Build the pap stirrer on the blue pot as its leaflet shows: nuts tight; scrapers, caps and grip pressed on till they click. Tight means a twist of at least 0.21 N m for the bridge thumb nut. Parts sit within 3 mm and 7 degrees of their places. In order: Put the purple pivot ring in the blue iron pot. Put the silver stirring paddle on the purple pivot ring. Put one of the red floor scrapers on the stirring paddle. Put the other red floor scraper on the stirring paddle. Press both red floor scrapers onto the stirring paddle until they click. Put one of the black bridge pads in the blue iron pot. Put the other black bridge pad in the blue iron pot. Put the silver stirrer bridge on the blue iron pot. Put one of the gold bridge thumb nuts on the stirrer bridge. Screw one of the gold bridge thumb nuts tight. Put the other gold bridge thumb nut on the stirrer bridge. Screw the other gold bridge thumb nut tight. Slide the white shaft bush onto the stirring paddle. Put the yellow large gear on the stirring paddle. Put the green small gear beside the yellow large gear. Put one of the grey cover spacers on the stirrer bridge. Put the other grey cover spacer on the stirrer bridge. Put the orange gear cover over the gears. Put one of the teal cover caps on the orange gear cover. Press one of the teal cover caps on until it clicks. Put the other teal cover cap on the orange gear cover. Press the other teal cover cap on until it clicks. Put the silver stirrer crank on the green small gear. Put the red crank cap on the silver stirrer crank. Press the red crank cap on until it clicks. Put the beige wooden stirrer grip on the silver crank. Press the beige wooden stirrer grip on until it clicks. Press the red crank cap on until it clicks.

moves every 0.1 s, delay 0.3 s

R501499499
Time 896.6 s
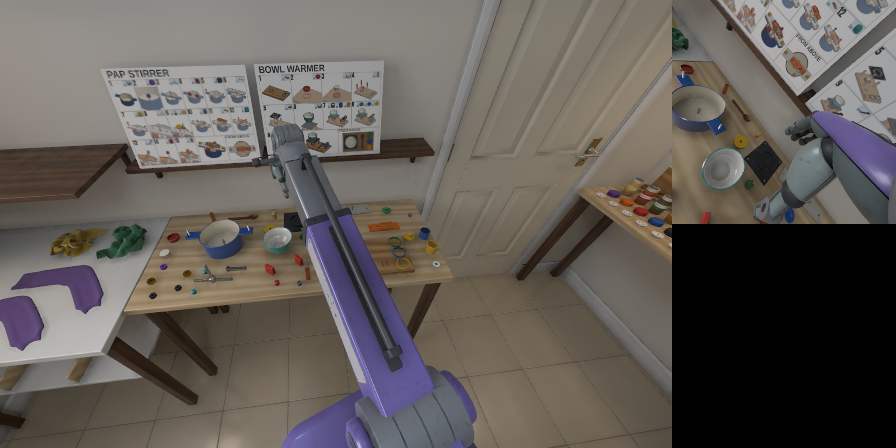C543 R454623425500600500457500590093t515490622i521603619m504605623r487605619l472601598e478581380

hold
R501500500e500500500
R501500500e501499500
Re500499500
Re500498499
Re500498499
Re501497499
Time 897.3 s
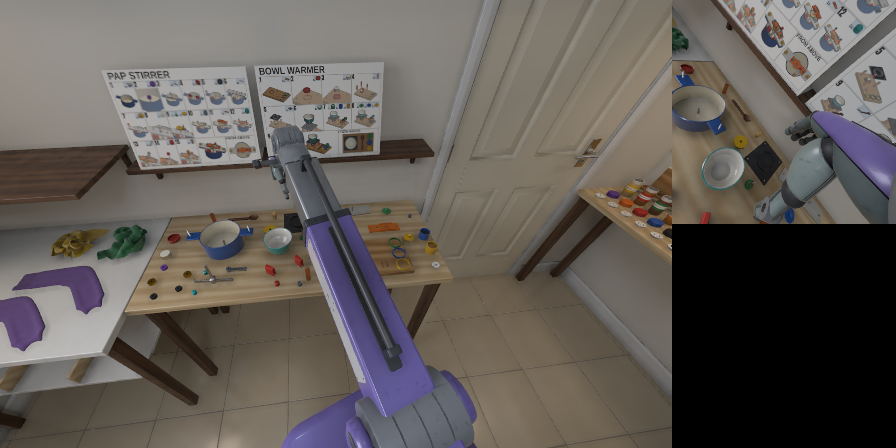C544 R456624425500600500456500590093t515490622i521603619m504605623r487605619l472601598e481582380

Re501497499
Re500497499
Re500497499
R501499499e500497499
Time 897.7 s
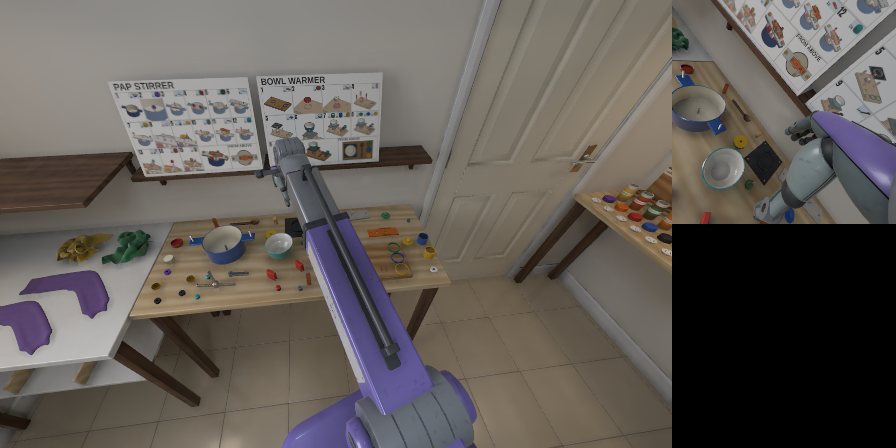C543 R452631424500600500457500590093t515490622i521603619m504605623r487605619l472601598e477587379

Re501498500
hold
R501498500e501498500
hold
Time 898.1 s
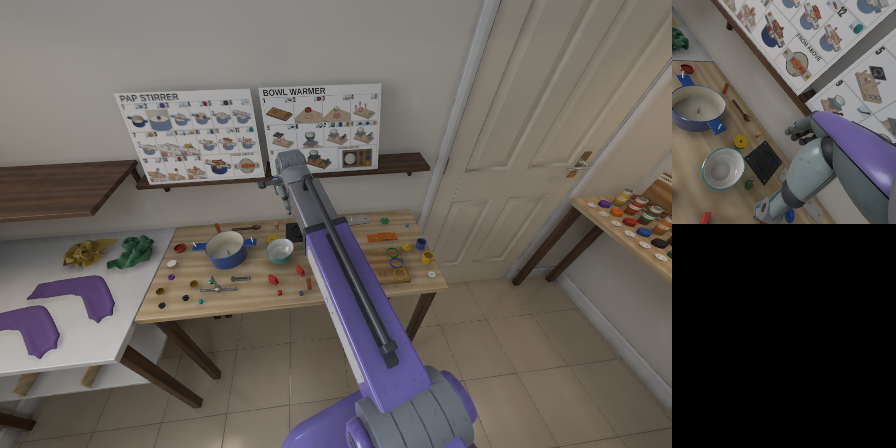C544 R456638425500600500456500590093t515490622i521603619m504605623r487605619l472601598e481593380

R501498499
hold
hold
hold
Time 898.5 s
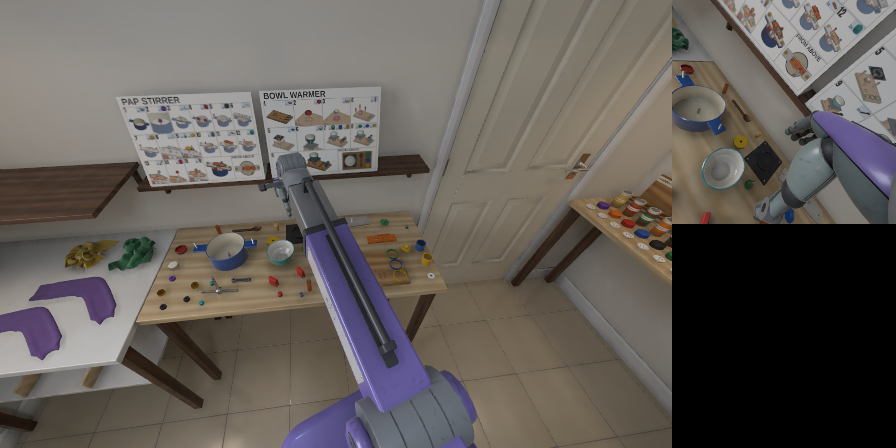C544 R460642427500600500457500590093t515490622i521603619m504605623r487605619l472601598e484596381

hold
Ri498500500m500490501r500496501
Ri496500500m500468497r500473503l501488505
Ri495500500m501444480r501445490l504462505
Rm502447469r503438468l508441489
Rm502466473r504454457l509446470
Ri499500500m501487485r502480471l507470472
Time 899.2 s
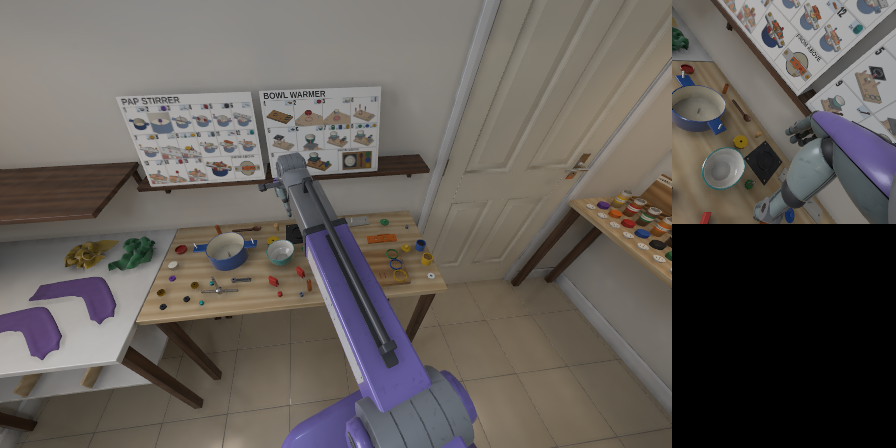C544 R459642427500600500457500590093t515490622i519603619m504593624r487598621l472599600e484597381

Rm501494492r501495489l504489480
Rm500497493r500499497
R498502499t500503500i500498501r501499495l502498494
R491508498500498500500t500506500i500495502m500499497
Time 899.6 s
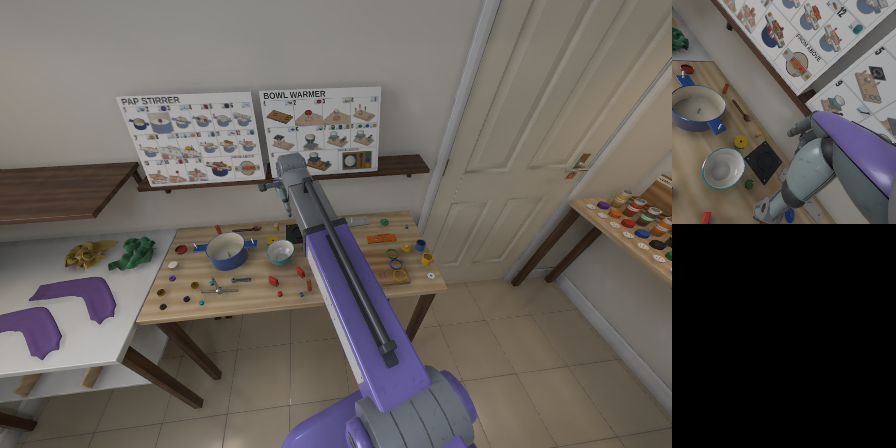C544 R459642427500600500457500590067t515490622i516603619m506540594r491533583l480536580e484597381

R482516497500496500500t500509500i500492502
R473523495500495500500t500511500i500490503r500500499
R466529494500494500500t500510498i500490499
R462531493500493501500t500511490i500492495
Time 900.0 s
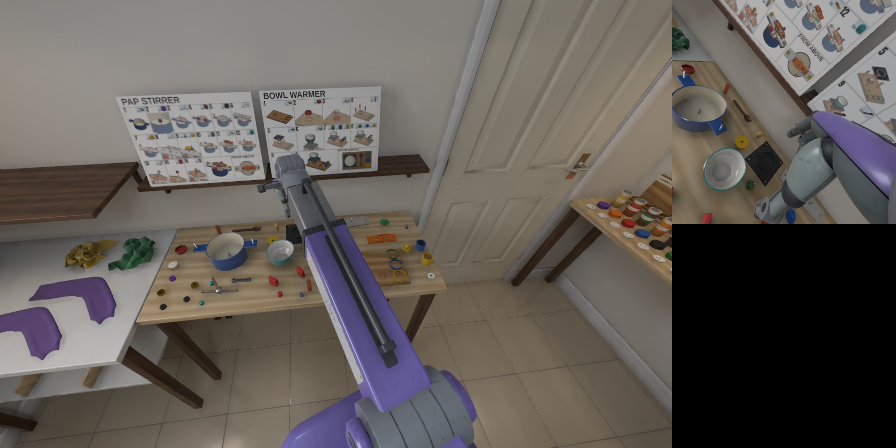C544 R458643426500600500456500590061t515493622i516601619m506537587r492532579l482532571e483598380

R462531493500493501500t500511487i499492490
R462531493500493501500t500509488i500491487
R462531493500493500500t501509492i501490489
R463531493501493500500t502509494i502490493
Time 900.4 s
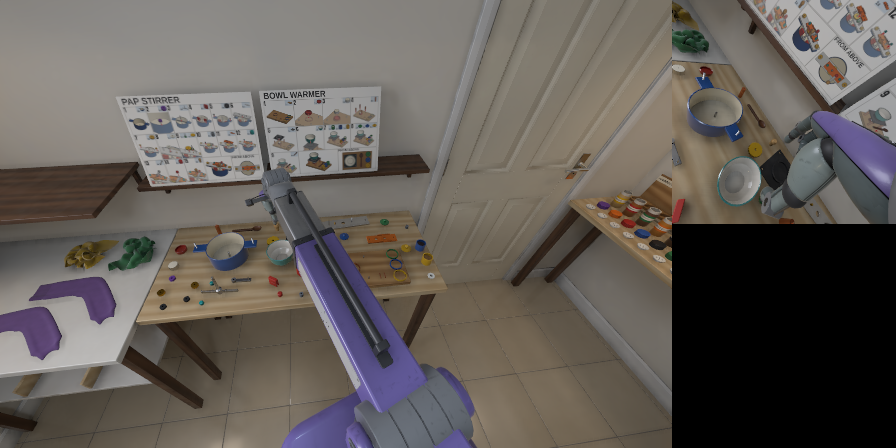C544 R444655424501600500449501586041t515507619i516589620m506536587r492532578l482532570e473607380

R463532493501493501500t501505497i501497497
R463532492500493501500t500504498i500498499
R463531492500492501500t500501500i500499500
R463532493500492501500t500505499i501494498m500500499r500499498l501500499
